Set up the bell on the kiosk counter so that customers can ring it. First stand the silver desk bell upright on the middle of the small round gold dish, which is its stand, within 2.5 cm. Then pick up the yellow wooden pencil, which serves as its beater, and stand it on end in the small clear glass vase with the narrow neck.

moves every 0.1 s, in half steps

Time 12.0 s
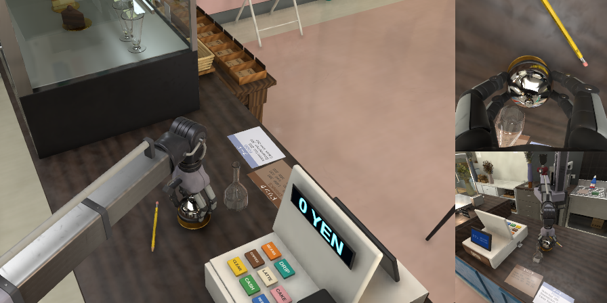C541 R476747471500600500422500563066t519457647i518539646m482538646r482457646e462686451

R500504500
R500506500
R500506500
R500508500
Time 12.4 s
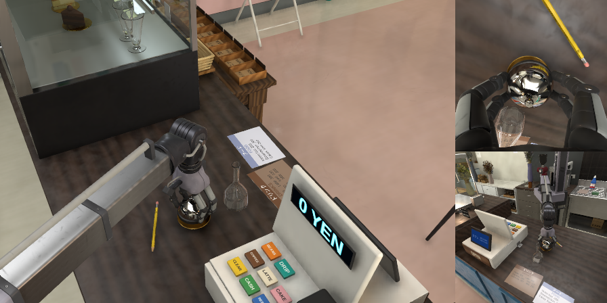C541 R476748471500600500422500562066t519457647i518539646m482538646r482457646e462687451

R500508500
R500510500
R500510500
R500508500i501475495m501475495r501529494
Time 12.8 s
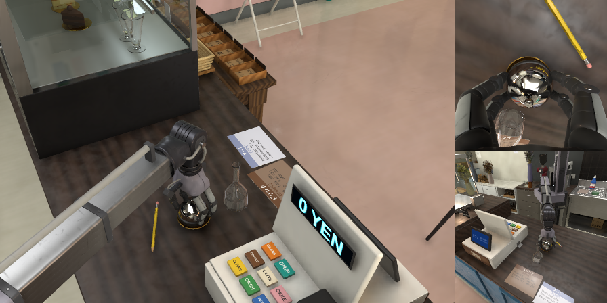C541 R476750471500600500422500562066t519457647i518539646m482538646r482457646e462689451

R500498500
hold
Ri501475495m501475495r501528495
hold
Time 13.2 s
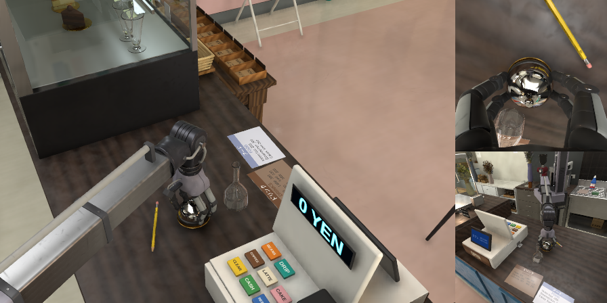C541 R476750471500600500422500562066t519457647i518539646m482538646r482457646e462688451

hold
Rt499514499i501477495m501477495r501524496
Rt499507501i501483499m501484499r501520499
Rt499496503i501501503m501502503r501502503
Rt500480502i500521503m500521503r500484503
Rt500472499i500529500m500530500r500475500
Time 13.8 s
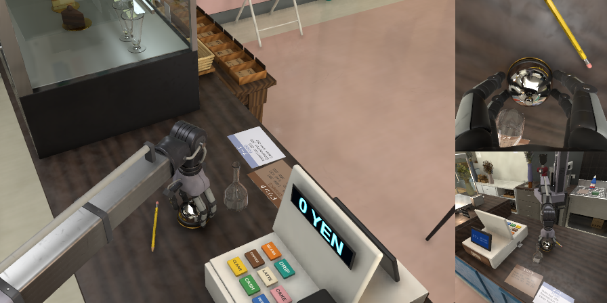C541 R476750471500600500422500562091t518444650i518550650m482549650r482449650e462689451

Rt500479498i500530497m500530497r500472497
Rt500490498
Rt500495499
Rm500503499
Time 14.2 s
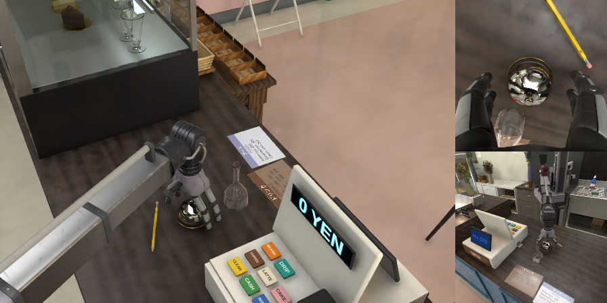C541 R476750471500600500422500562126t518426647i518573647m482573647r482426647e462689451

Rt500497499
R500498500m500501500
R500488500t500501500e500488500
R500470500e500472500
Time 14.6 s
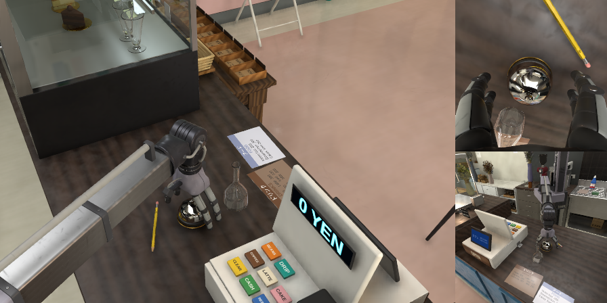C541 R476748471500600500422500562126t518425647i518574647m482574646r482426647e462688451

R500454500e500458500
R500446500e500454500
R500444500e500454500
R500448500e500456500
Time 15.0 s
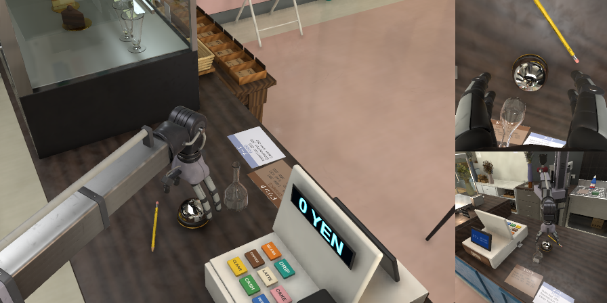C541 R476738471500600500422500562126t518426647i518574647m482574647r482426646e462678451

R500458500e500458500
R500476500e500476500
hold
hold
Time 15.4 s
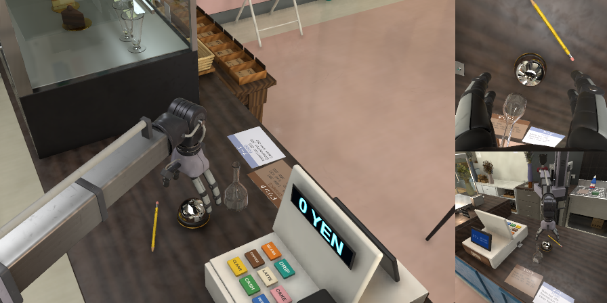C541 R476734471500600500422500562126t518426647i518574647m482574647r482426646e462672451

hold
hold
R480500477500484500500t500504500i500495500m500495500r500505500
R459500452500466500500t500510500i500490500m500490500r500510500
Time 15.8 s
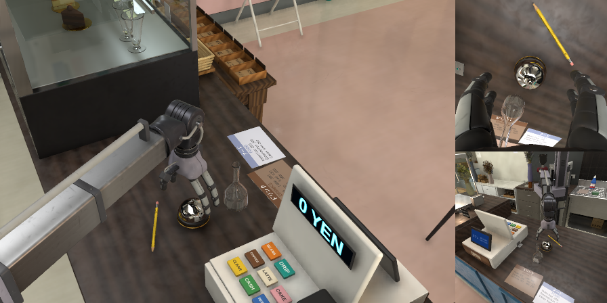C541 R474734468500600500417500556126t518429647i518571647m482571647r482429647e461672449

R439498431500450500500t500511500i500488500m500488500r500512500
R433500425500442500500t500510500i500489500m500489500r500511500
R428500419500438500500t500507500i500489500m500489500r500511500
R431500422500442500500t500506500i500489500m500489500r500511500
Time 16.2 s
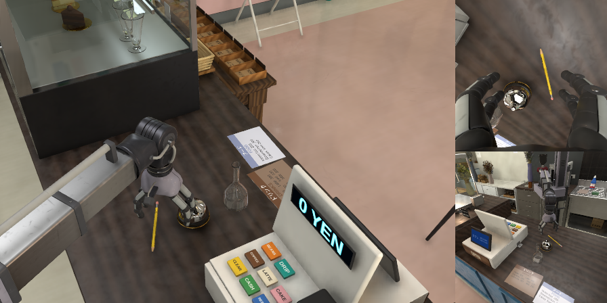C541 R459734452501600500401501517098t518442647i518556647m482556647r482444647e447672433

R443500437499454502500t500505500i500489500m500489500r500511500
R460500457499468502500t500506499i500489498m500489498r500511498
R480500478500482500500t500507500i500489494m500489494r500512494
Rt500508499i500488488m500488488r500512488
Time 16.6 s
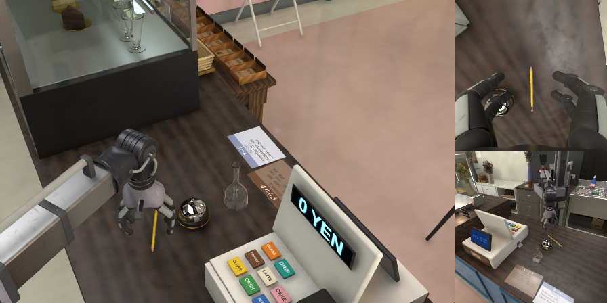C541 R452734443500600501400501496075t518450647i518541643m482541643r482459643e439672422

Rt500509498i500487486m500487486r500513486
Rt500509494i500489490m500489490r500511490
Rt500509491i500490495m500489495r500510495
Rt500510488i500491499m500490499r500509499
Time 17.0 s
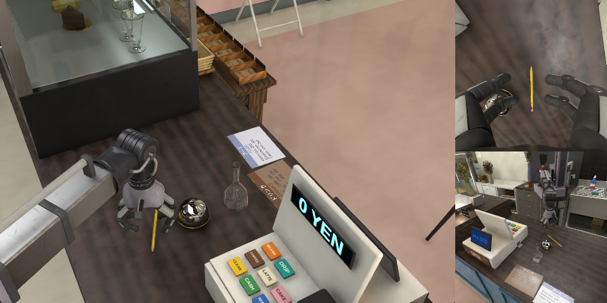C541 R452734444500600500400500496049t518462639i518527631m482527631r482473631e439672422

Rt500511490i500494500m500494500r500505500
Rt500509494i500496500m500496500r500504500
Rt500508498
Rt500507499
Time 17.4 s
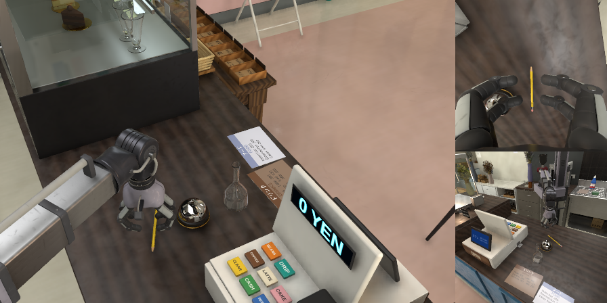C541 R452734444500600500400500496032t518474631i518522631m482521631r482478631e439672422

Rt500503499i500498499m500498499r500502499
Rt500504498i500493497m500493497r500507497
R500504500t500500499i500499500m500499500r500501500
R500514500t500503499i500496499m500497499r500504499e502514501
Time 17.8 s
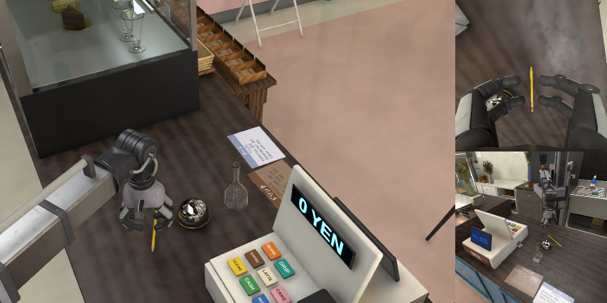C541 R452734444500600500400500496024t518478630i518518630m482518630r482482630e439673422

R500530500t500501501i500503501m500504501r500497501e502530501
R500546500i500503501m500503501r500497501e502540501
R500556500e502546501
R500558500e501544503
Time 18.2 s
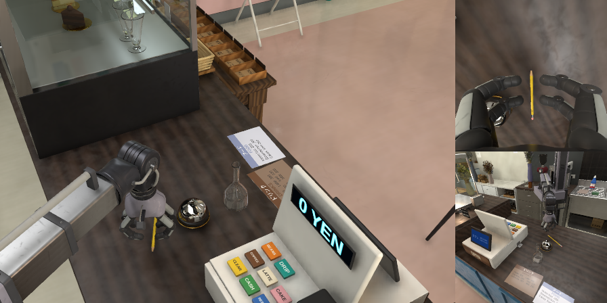C541 R452743444500600500400500496026t518479630i518521631m482520631r482479630e439681422

R500556500e501544503
R500558500e501544503
R500558500e501544503
R500556500e502544501
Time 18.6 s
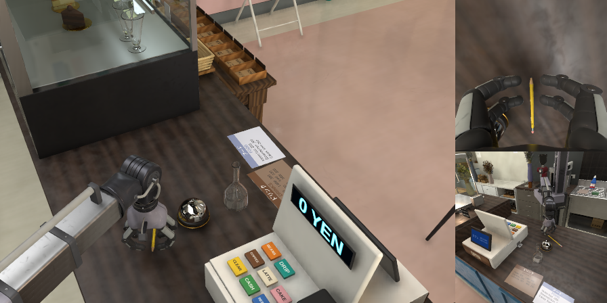C541 R452753444500600500400500496026t518479631i518521631m482521631r482479631e439691422

R500546500e502544501
R500532500e501532503
hold
hold
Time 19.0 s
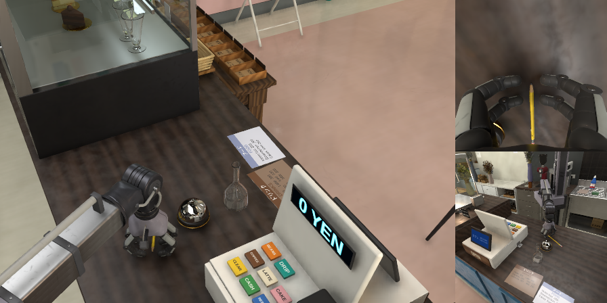C541 R452759444500600500400500496026t518479631i518521631m482521631r482479631e439697422

hold
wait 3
R500502500
R500506500
R500508500
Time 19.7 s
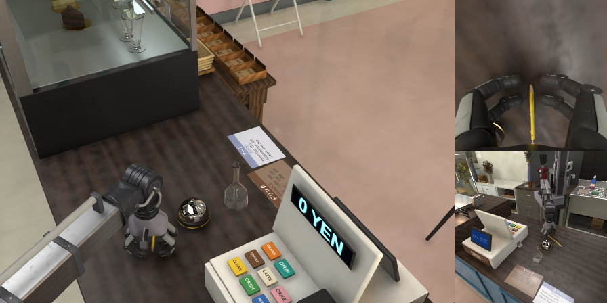C541 R452759444500600500400500496026t518479631i518521631m482521631r482479631e439698422

R500508500
R500508500
R500500500
hold
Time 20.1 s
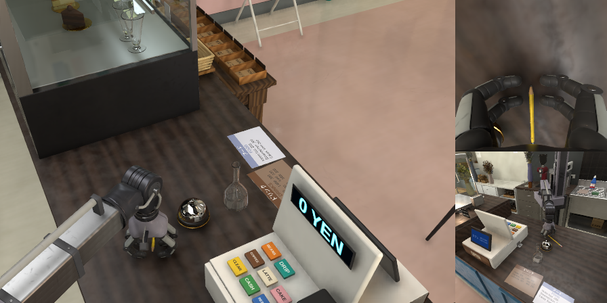C541 R452760444500600500400500496026t518479630i518521630m482520630r482479630e439699422

Rm500501501
hold
hold
Rt500502500i500499501m500499500r500501500
Rt500505500i500495500m500495500r500505500
